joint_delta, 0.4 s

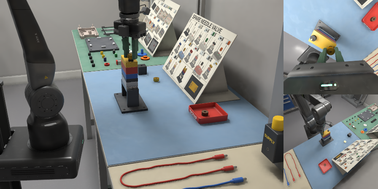R joints -24 1 94 0 85 152, 371 64 206, 0 0 -100, 78 -62 0, 26. Torso joints 380. Base. Camera 363 -1150 598, 3 91 -41, 100 -4 -1

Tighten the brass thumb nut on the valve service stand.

R500500500500500500515 B500500500
